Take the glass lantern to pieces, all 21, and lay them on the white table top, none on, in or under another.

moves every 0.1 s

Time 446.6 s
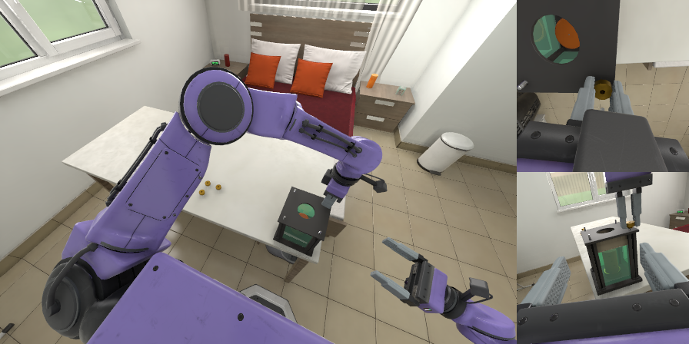C550 R580623283422496563563500578094e615591172 L556626325499600500557501582023e484533309

L500500500500497500497
L500500500500500500497
L500500500501500500497
L500500500500500500497
L500500500500500500497
L500500500500500500497
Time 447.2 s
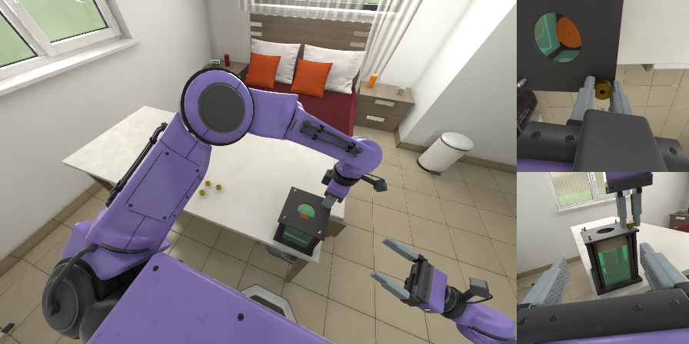C550 R580623283422496563563500578094e615591172 L556626325499600500554501584023e484532309

hold
L500500500500501500497
L500500500500501500497
L500500500500500499497
L500499500500500499497
L500499500500500500497
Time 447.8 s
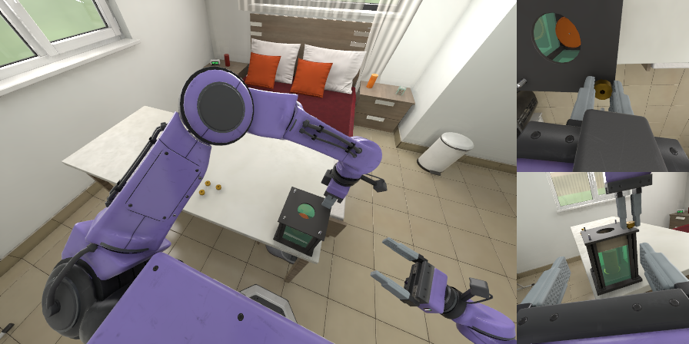C550 R580623283422497563563500578094e615591172 L556626325499600500555500584023e484532309

hold
L500500500
L500499500
L500498501
hold
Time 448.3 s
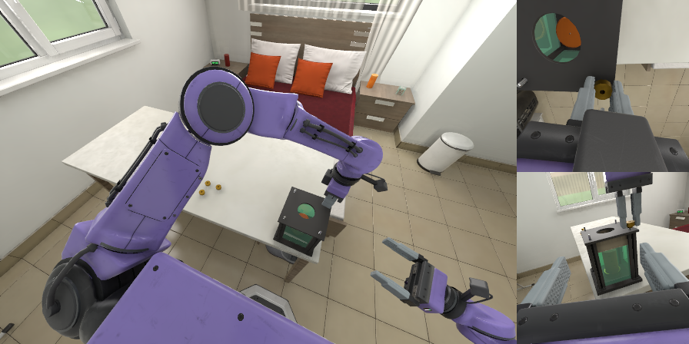C550 R580623283422497563563500578094e615591172 L556625325499600500555501584023e484532308

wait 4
L500499500
hold
hold
L501499500
hold
L501498500
hold
hold
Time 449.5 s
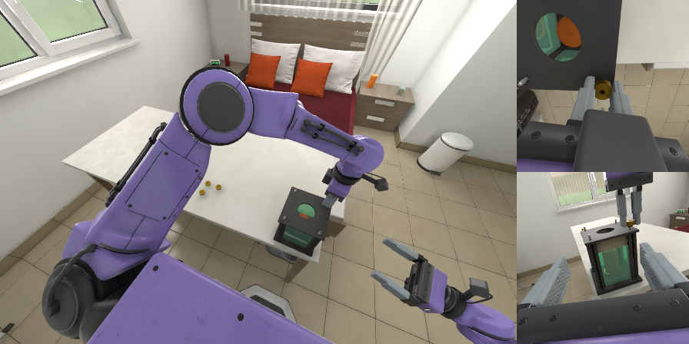C550 R580623283422497563563500578094e615591172 L557625325499600500555501584023e484532308

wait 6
L500500500
L500501500
hold
L500502500
L500502500
L500502500
hold
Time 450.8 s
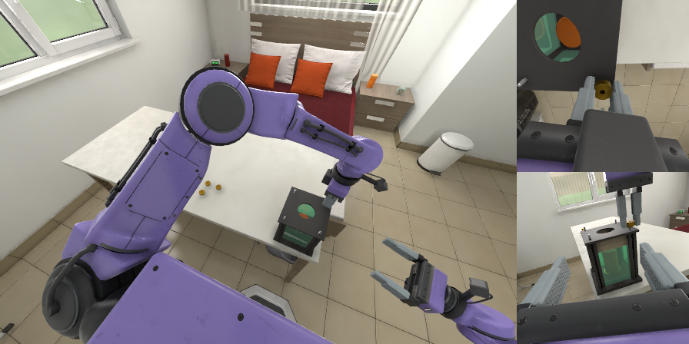C550 R580623283422497563563500578094e615591172 L557625325499600500555501584023e484532308

hold
hold
L500500500500500500515
L500500500500500500514
hold
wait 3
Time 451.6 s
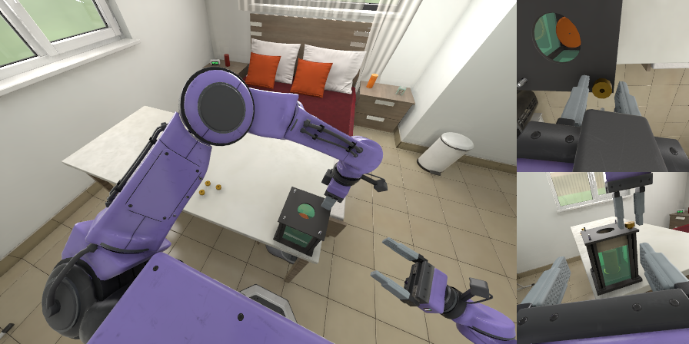C550 R580623283422497563563500578094e615591172 L557625325499600500555501584037e484532308

hold
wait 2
L499500500500509500500
L499500500500532500500
L500500500499554500500
L500500500499567500500
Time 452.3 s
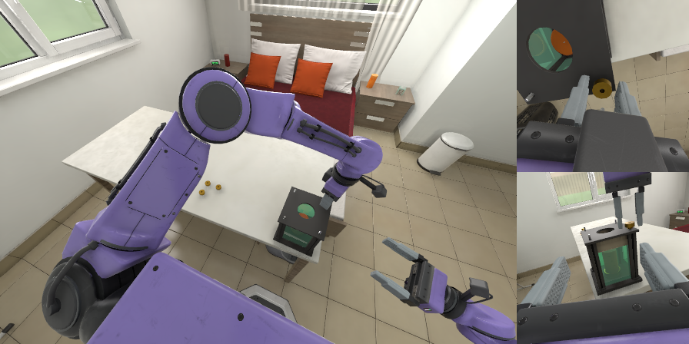C550 R580623283422496563563500578094e615591172 L556625325499600500579501561037e483534311

L499500501499571500500
L499500500500572500500
L500500500500572500500
L500500500500571500500
L500501500499571501500
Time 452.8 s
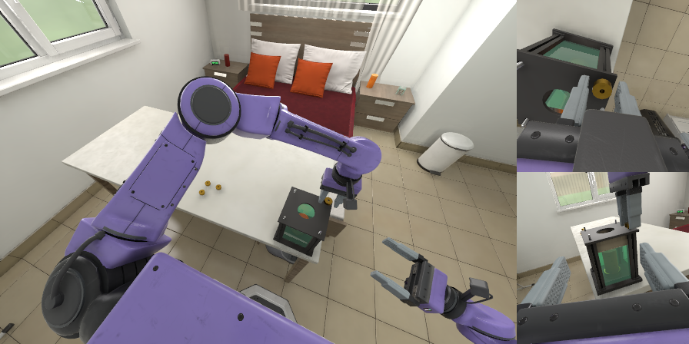C550 R580623283422497563563500578094e615591172 L557625325499600501594501466037e479541318

L499501500499571501500
L500501500499571500500
L500500500500571500500
L500500500500572500500
L499500500500572500500
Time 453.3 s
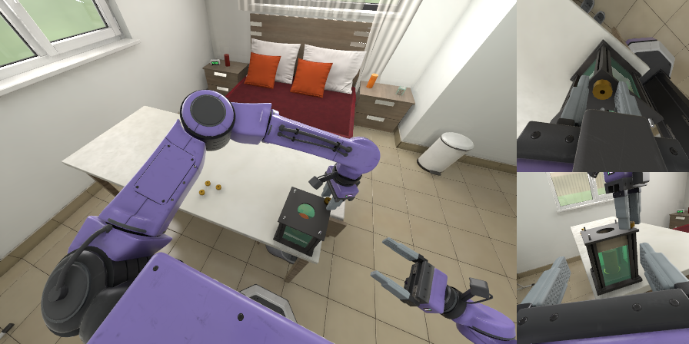C550 R580623283422497563563500578094e615591172 L557626325499600501499501400037e476549324

L499501500499562500500
L500501500500539500500
L500500500500517500500
hold
hold
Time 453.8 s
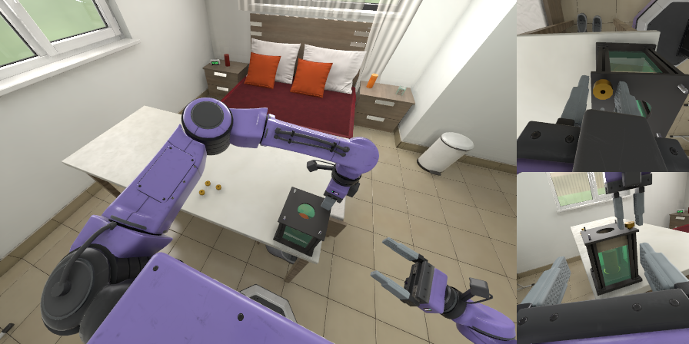C550 R580623283422497563563500578094e615591172 L557626325500600500445500417037e475553325

hold
hold
L500500500500500500497
L500500500500500500497
L500500500500500500497
hold
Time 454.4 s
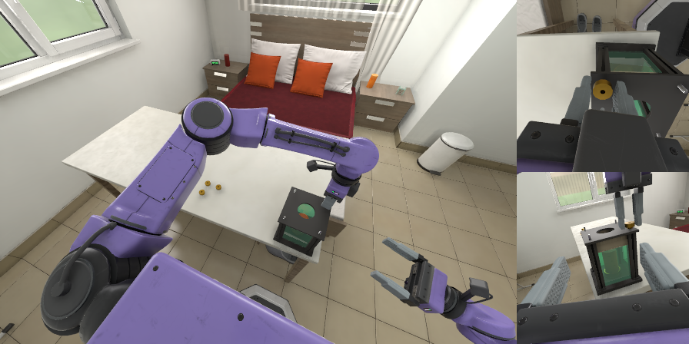C550 R580623283422496563563500578094e615591172 L557626325500600500445500416032e475553325

L500500500500500500497
hold
L500500500500500500497
hold
L500500500500500500497
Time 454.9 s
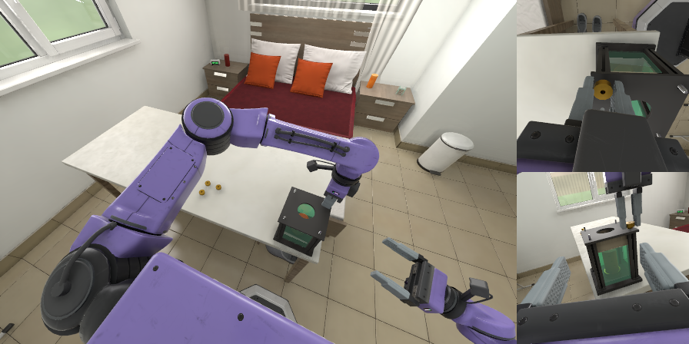C550 R580623283422496563563500578094e615591172 L557626325500600500445500416026e475553325

hold
L500500500500500500497
hold
L500500500500500500497
L500500500500500500497
L500500500500500500497
L500500500500500500497
L500500500500500500497
L500500500500500500497
L500500500500500500497
L500500500500500500497
L500500500500500500497
L500500500500491500497
L500500500500470500497
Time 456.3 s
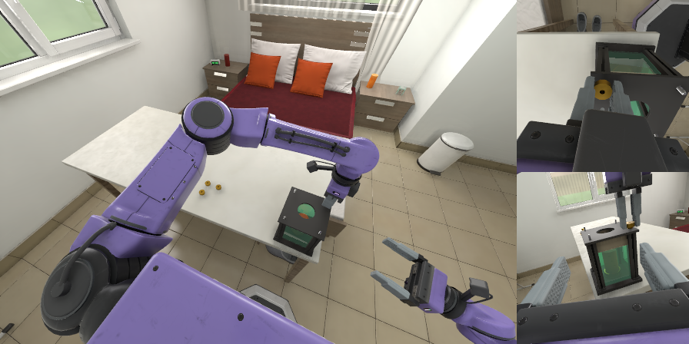C550 R580623283422497563563500578094e615591172 L557626324499600500447500415023e475553325

L500500500501449500500
L500500500501436500500
L500500500500505500500
hold
L500499500499528500506
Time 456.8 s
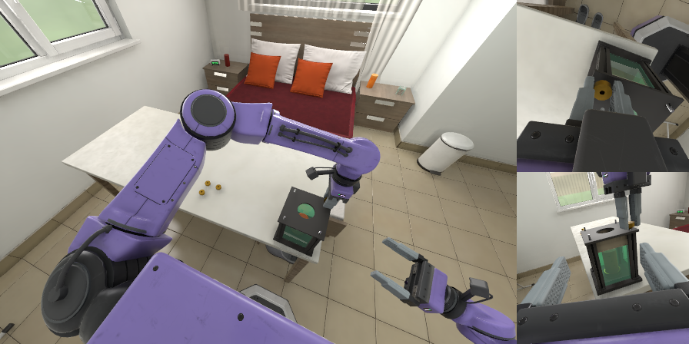C550 R580623283422497563563500578094e615591172 L557626324499600501471500404025e476548323

L500499500500506500500
hold
L500500500500500500515
L500500500500500500512
hold
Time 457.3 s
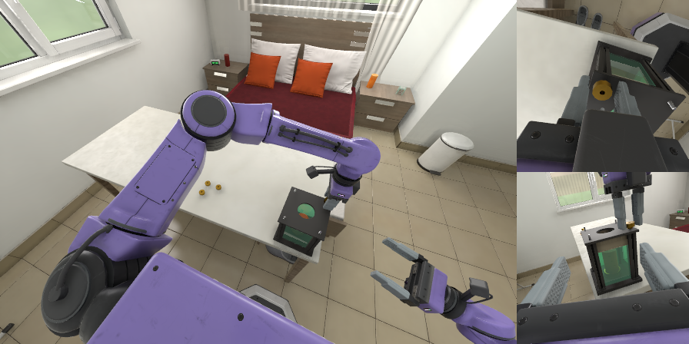C550 R580623283422496563563500578094e615591172 L557626324499600500469500405037e476548323

L500500500500500500500
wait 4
L499500500500501500500
L499500500500502500500
hold
hold
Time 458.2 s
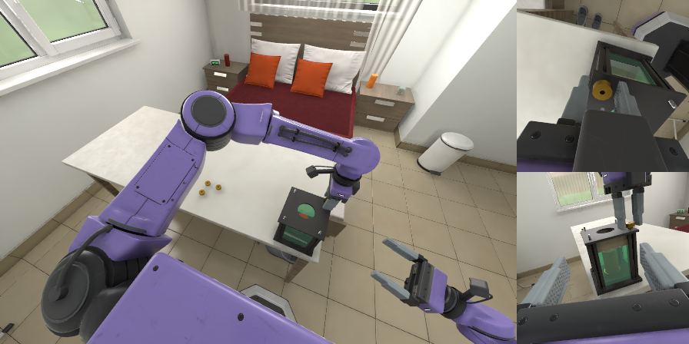C550 R580623283422497563563500578094e615591172 L557626324499600500468500405037e476548323

hold
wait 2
L500500500500500500497
L500500500500500500497
L500500500500500500497
hold
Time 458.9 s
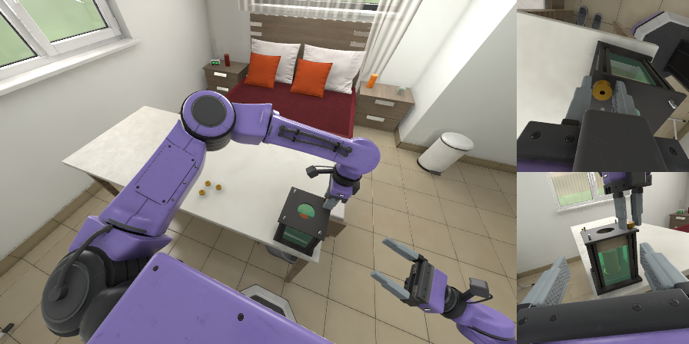C550 R580623283422497563563500578094e615591172 L557626325499600500468500405031e476548323

L499500500500500500497
hold
L500499500500500500497
L500499500
L500499500500500500497
hold
L500499500500500500497
L500499500500500500497
L500499500500500500497
L500499500500500500497
L500499500500500500497
L500499500500500500497
L500499500500500500497
L500499500500500500497
L500499500500500500497
L500499500500500500497
L500499500500500500497
L500499500500500500497
L500499500500500500497
L500499500500500500497
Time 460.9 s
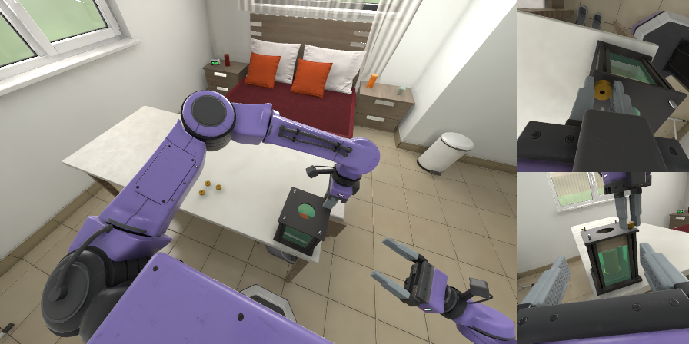C550 R580623283422497563563500578094e615591172 L557626324499600500468500405025e476548323

L500499500500498500497
L500499500500494500497
L500499500500490500500
L500499500500488500500
L500499500500487500500
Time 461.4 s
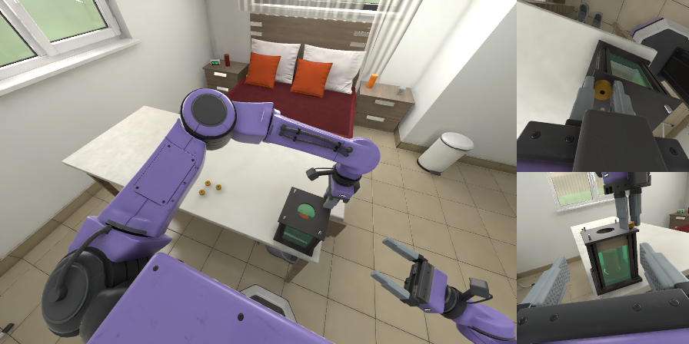C550 R580623283422497563563500578094e615591172 L557626325499600500479500402025e477547322

L500499500500487500500
L500499500500487500500
L500499500500487500500
L500499500500487500500
L500499500500487500500
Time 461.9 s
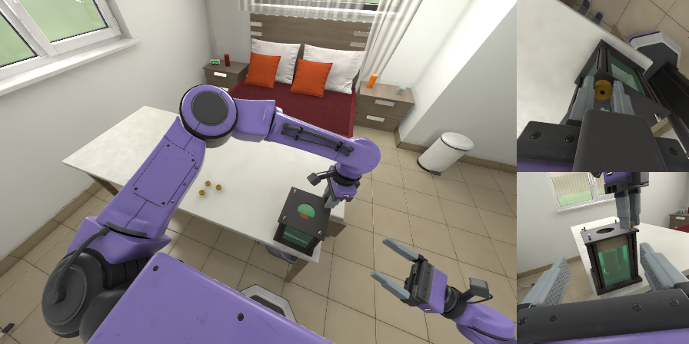C550 R580623283422496563563500578094e615591172 L557626325499600500500500400025e477545321

L500500500500487500500
L500500500500487500500
L500500500501488500500
L500500500501488500500
L500500500500487500497
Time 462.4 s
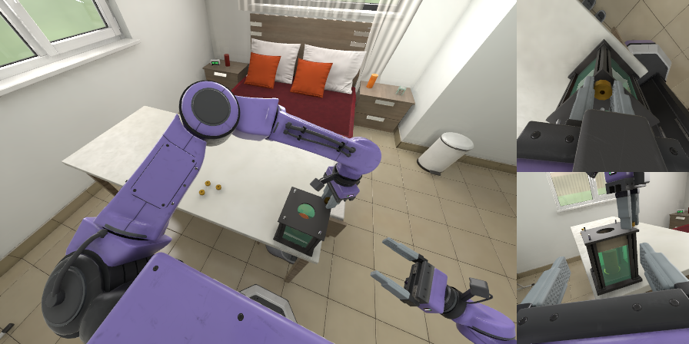C550 R580623283422497563563500578094e615591172 L557626325499600501520501402025e479542319

L500500500500487500497
L500500500500487500500
L500499500500487499500
L500499500500487499497
L500500500500487500497
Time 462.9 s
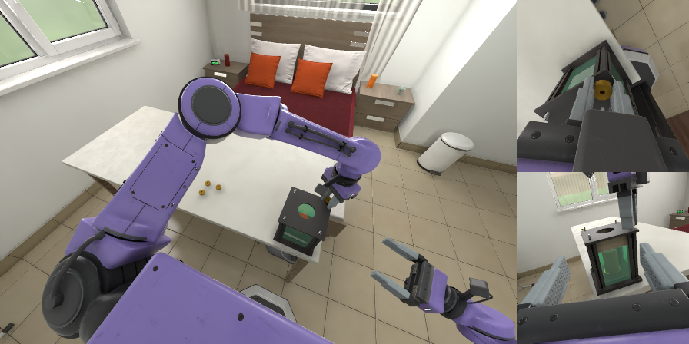C550 R580623283422497563563500578094e615591172 L557626325499600500540500408025e479540318

L500500500500487500497
L500500500500487500497
L500499500500488500497
L500500500500488500497
L500500500500489500497
